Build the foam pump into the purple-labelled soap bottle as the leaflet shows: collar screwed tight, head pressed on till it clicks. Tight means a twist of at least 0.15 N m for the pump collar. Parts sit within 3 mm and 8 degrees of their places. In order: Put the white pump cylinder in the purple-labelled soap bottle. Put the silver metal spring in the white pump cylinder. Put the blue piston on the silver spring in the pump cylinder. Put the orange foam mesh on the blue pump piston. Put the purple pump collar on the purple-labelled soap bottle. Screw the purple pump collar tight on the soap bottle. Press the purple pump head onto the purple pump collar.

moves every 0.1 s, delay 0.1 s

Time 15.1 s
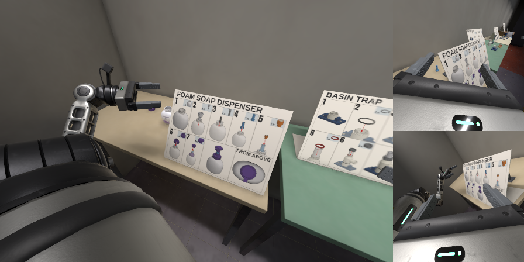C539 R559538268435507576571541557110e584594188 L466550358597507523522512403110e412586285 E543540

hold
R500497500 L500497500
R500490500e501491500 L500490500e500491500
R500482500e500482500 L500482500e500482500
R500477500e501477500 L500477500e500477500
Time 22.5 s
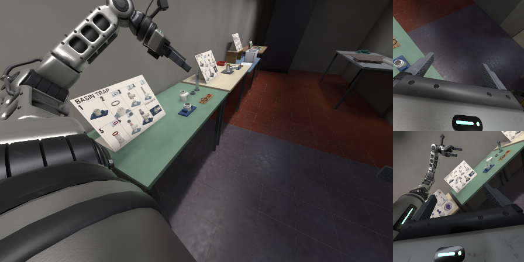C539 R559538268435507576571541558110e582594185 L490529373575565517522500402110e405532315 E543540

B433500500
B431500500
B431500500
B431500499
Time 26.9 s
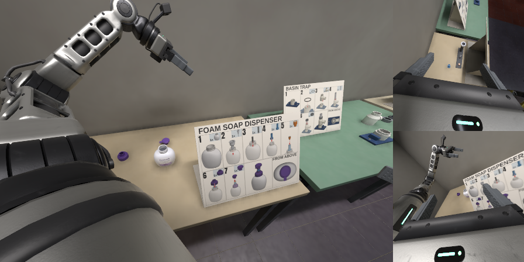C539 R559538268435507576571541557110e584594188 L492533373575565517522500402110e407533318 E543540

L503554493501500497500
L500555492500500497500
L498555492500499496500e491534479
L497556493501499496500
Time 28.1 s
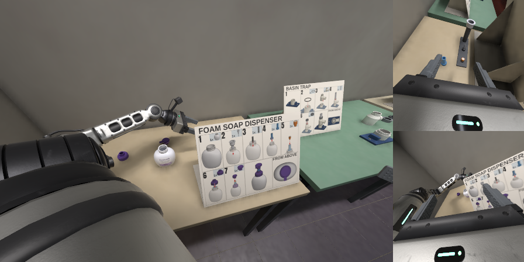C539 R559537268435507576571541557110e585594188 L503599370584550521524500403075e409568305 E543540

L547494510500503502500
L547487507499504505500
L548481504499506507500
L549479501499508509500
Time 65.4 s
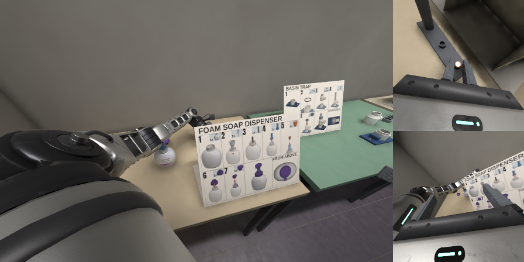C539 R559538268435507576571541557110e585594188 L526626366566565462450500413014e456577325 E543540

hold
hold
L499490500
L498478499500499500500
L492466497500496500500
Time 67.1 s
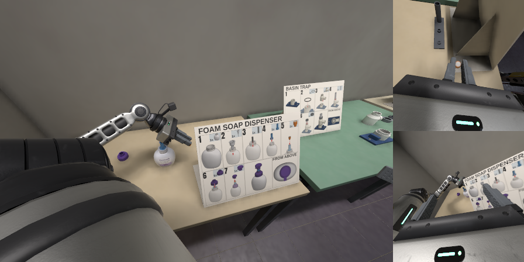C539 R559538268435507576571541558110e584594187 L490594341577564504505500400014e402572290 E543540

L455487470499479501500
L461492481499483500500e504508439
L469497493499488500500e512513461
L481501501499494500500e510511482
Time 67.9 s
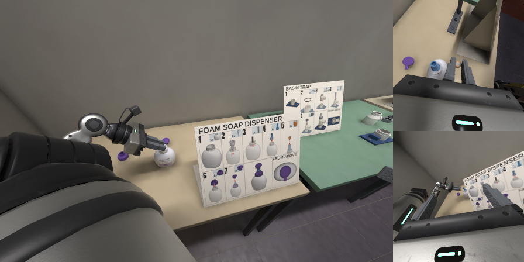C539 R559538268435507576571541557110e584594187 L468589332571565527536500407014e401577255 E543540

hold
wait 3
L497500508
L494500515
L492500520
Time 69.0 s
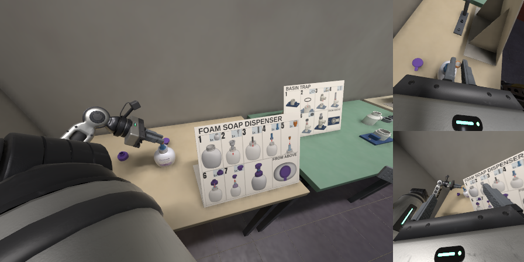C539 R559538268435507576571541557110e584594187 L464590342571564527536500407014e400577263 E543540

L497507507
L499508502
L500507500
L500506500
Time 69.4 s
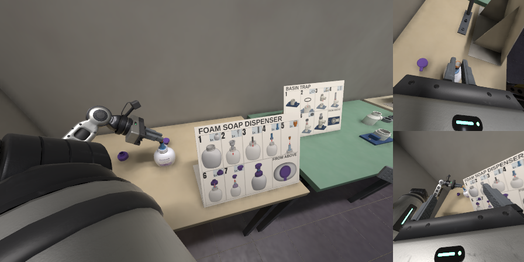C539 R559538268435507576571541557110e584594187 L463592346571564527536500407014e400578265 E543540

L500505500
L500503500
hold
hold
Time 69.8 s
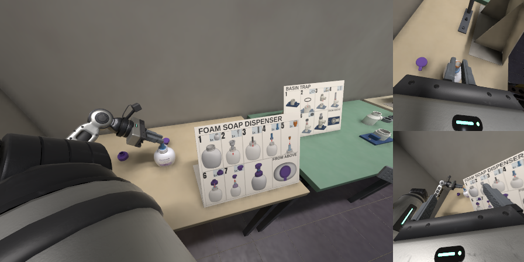C539 R559538268435507576571541557110e584594188 L463594346571564528536500407014e401578265 E543540

R500507502500500499500 L500501500500500499518
R500515505499501497500 L499499500
R500525508498502493500 L497492499
R501534510497503490500 L494484496
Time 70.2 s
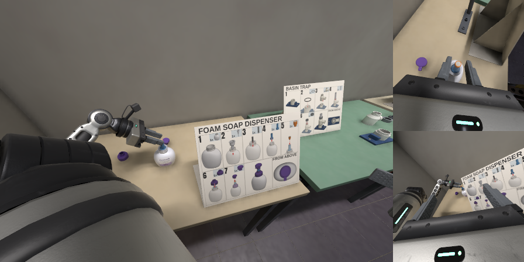C539 R559542269436510576573539556110e583595186 L462594346572564528536500407032e401578264 E543540

R503542512495504486500 L494480489500503500500
R504546513494504483500 L497482481500507500504
R504548513493504481500e498500493 L506492467500511500500
R504548512491505481500e498501495 L514504455500514500503
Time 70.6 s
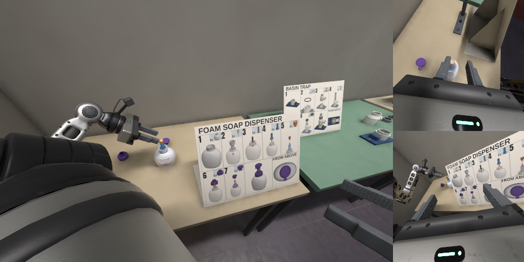C539 R560560274444528578583525550110e581596182 L461587340574564523530500404036e400576263 E543540

R503548510490506482500 L519513449500517500500
R501547510490507483500 L522518450499518499500
R498545510489509485500 L529519457499519500500
R497542510490509487500 L535516466500519500500
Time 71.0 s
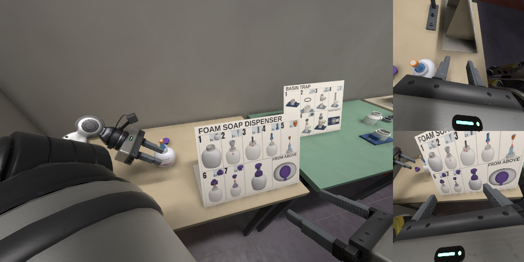C539 R560581279462552577591508539110e580596180 L470592319577563504505499400039e401577253 E543540

R497536509492507490500 L537511478500518500500
R498528506495505494500 L536506486500515500500
R499517504497502497500 L526503491500510500500
R500509502 L513502494
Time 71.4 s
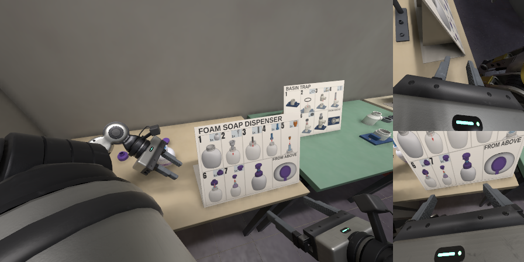C539 R559595282476563574595500530110e576599181 L485597309576564485481500402039e402579260 E543540

R501504501 L505500497500501500500
L501500499
R500500500
hold
hold
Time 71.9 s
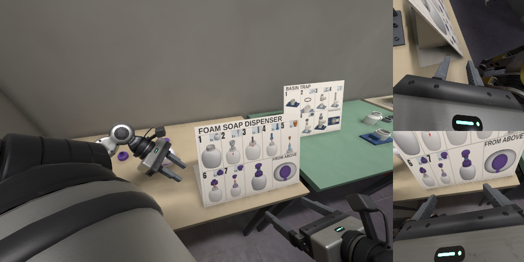C539 R559597283477564573595500531110e576599181 L487597308575564483479500402039e402579263 E543540

B496500507
B489500518
B481499532
R498499500 B473499544
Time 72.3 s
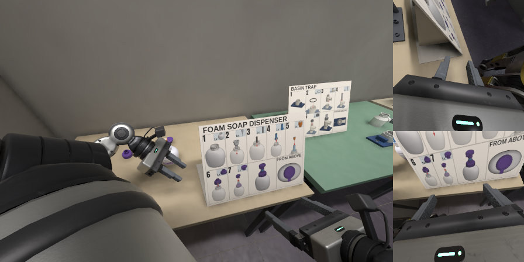C539 R559597283476564573595500531110e576599181 L487597308575564483479500402039e403579264 E543540

B467499555
B462498563
L499500500 B458497570
L499499499 B455497574
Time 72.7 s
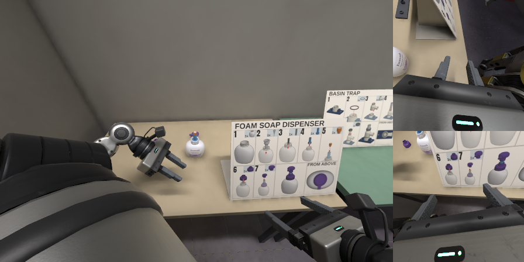C539 R559597283477564573595500531110e576599180 L487597308575564483479500402039e405579266 E543540

B454497576
R499500500 B455497575
R500500500 B458497571
B461497565
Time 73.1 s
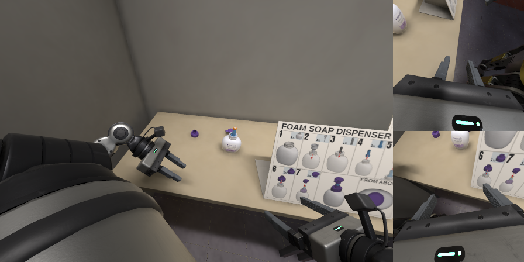C539 R559597283477564573595500531110e576599181 L487597308575564484479500402039e405579267 E543540

B465498558
B471499549
B478499537
L502501501 B486499524
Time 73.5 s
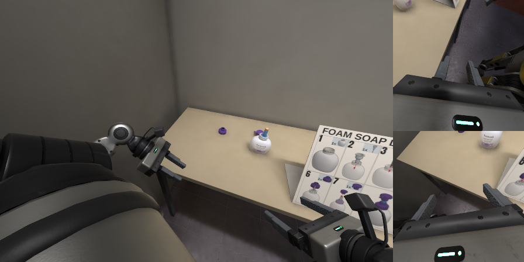C539 R559597283477564573595500530110e576599181 L487597308575564484479500402039e402579262 E543539

R502500499 B494500512
B503500508
B514500516
R500501501 B525501531
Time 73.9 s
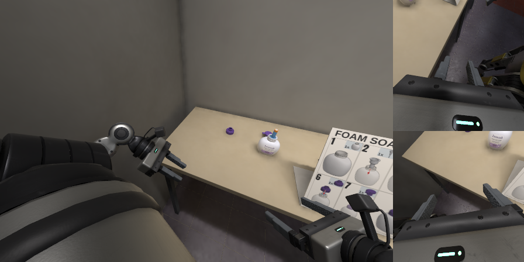C539 R559597283477564573595500530110e575599180 L487597308575564484479500402039e402579263 E543539

B535502546
B543502557
B550503565
R500500501 L500500500 B554504571
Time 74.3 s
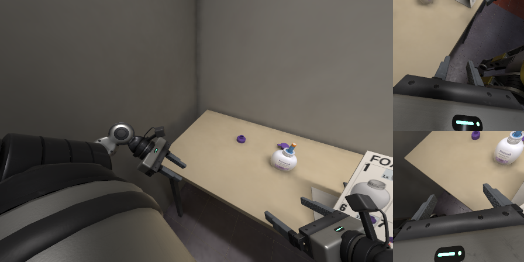C539 R559597283477564573595500531110e573599177 L487597308575564484479500402039e401579263 E543540

B556504574
B556504573
B554503570
B549503564
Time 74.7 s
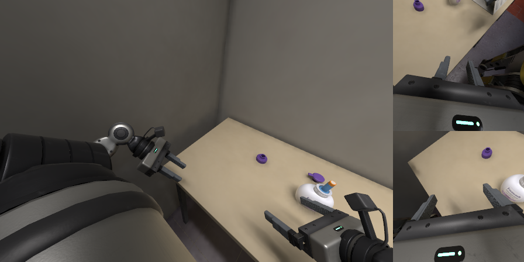C539 R559597283477564573595500531110e576599181 L487597308575564484479500402039e402579262 E543540

B542502555
B533502544
R500500499 B523501531
B512500517
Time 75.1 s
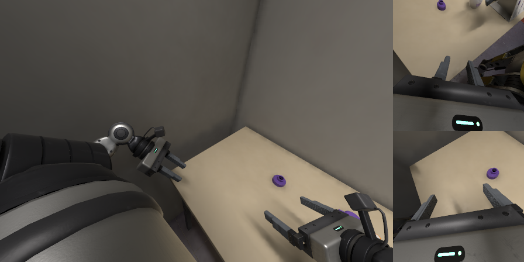C539 R559597283476564573595500531110e574599179 L487597308575564483479500402039e401579262 E543540

R500499498500501500500 L500500499
R500499498
hold
hold
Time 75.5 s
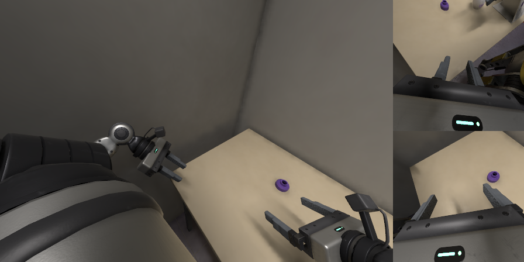C539 R559597283477564573595500530110e576599181 L487597308575564483479500402039e402579263 E543539

hold
E493500
E473501
E442501
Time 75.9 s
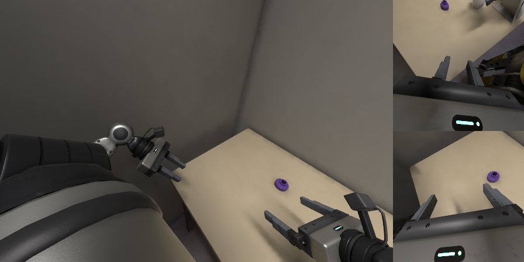C539 R558597284476564573595500531110e576599182 L486597308576564485480500402039e401579261 E542540

E408502
E380503
E361504
E353504
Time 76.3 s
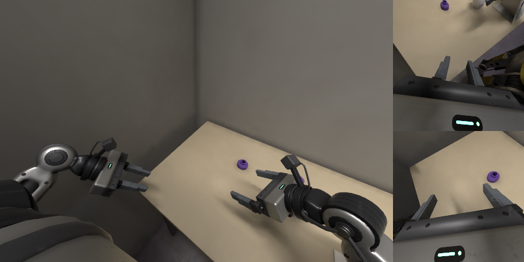C540 R531597302450564558576500565110e587599215 L455597297576564515519500402039e395579221 E520540

E357504
E372503
E398502
E433501
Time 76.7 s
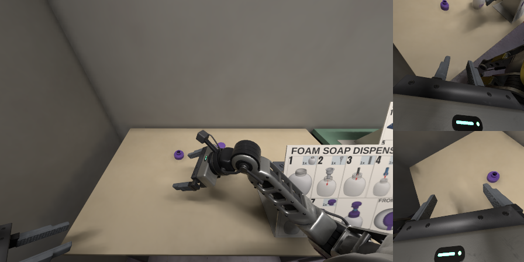C541 R482596307426564520526500597110e577598267 L423596259554564555571500430039e416579163 E485541

hold
hold
hold
hold
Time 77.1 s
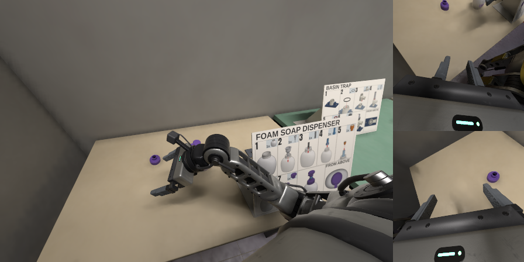C541 R469596303424564507509500600110e569598279 L418596246544564563582500443039e428579150 E475541

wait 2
R499501501
R492504504
R482509507500501502500
R467516507501502506500
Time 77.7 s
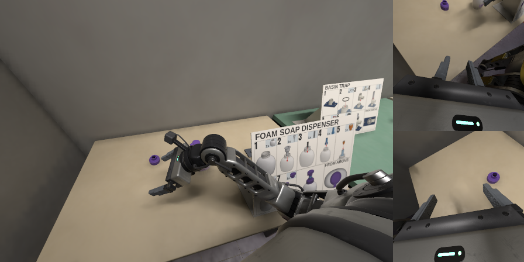C541 R465598304423563507509500600110e566599280 L418596245544564563582500443039e428579149 E475541

R455521505501503509500
R447523502501503511500
R445523502501503511500
R445523503502503510500
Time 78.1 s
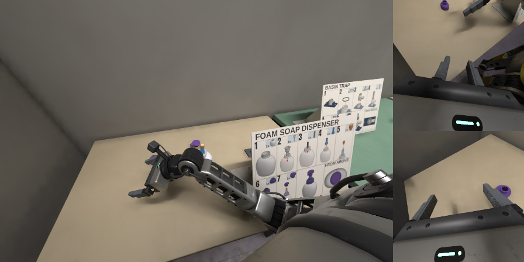C541 R446606306416553510512501599110e557602275 L418596245544564563582500443039e428579149 E475541

R446522507501502507490
R448520515500502502500
R451518524499502496491
R462514534498501487500
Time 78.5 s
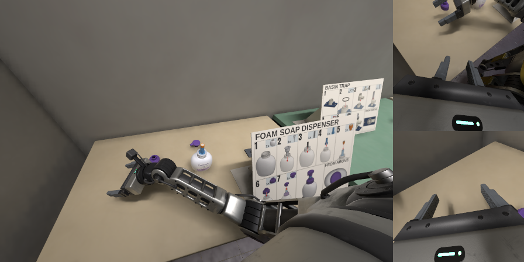C541 R423616310413548513515501599091e539603274 L418596245544564563582500443039e428579149 E475541

R476509541497501479492
R492502542495501474500e460460543
R506498538495501473493e471454546
R520495533495502473500e482454542
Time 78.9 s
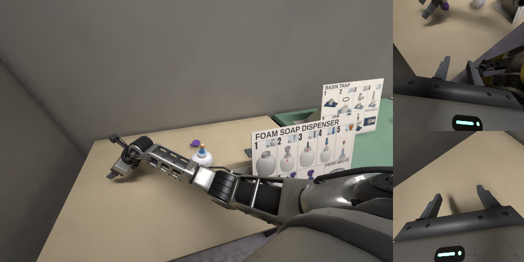C541 R415619326432573510516501599076e519590289 L418596245544564563583500444039e428579149 E475541

R531494529495503472500e486457533
R540492523495503472500e489466523
R545491517495503473500
R547492511495504475500
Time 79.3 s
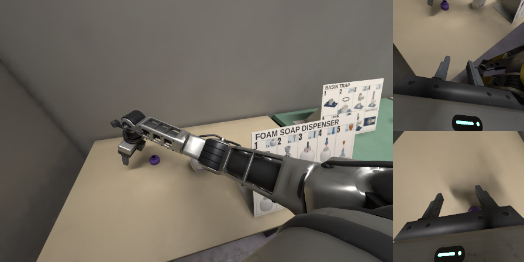C541 R429616338467594506521500598076e512572303 L418596245544564563583500443039e428579149 E475541

R545494507495504478500
R536498504496503484500
R525501501497502489500
R513503500498501493500
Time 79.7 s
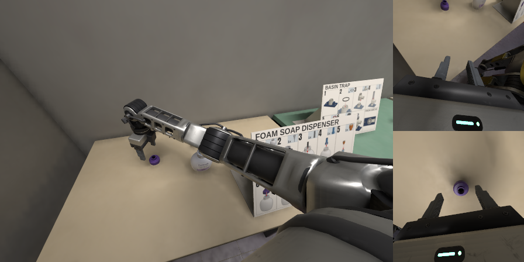C541 R447614341497600501526500597076e513566308 L418596245544564563582500443039e428579149 E475541

R506503500e501495503
hold
R501501500
hold
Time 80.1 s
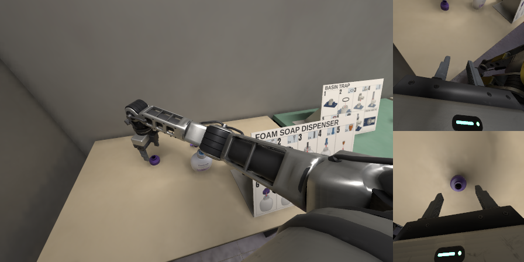C541 R449615341500600500526500596076e513565309 L418597245544564563582500443039e428579149 E475541

hold
hold
R499509500500500499500
R499518500
R499522500
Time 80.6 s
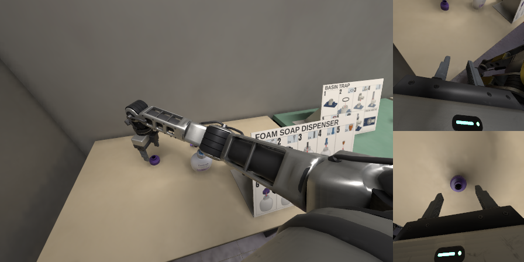C541 R448617341500600500526500596076e513565308 L418597245544564563582500443039e428579149 E475541

R499523500
R500522500
R500519500
R500513500
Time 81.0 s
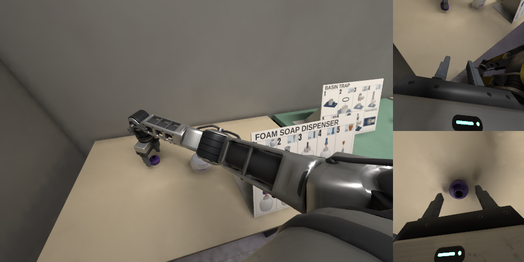C541 R448627341501600500526500596076e511567306 L418597245544564563582500443039e428579149 E475541

R500508500
R500504500
hold
hold
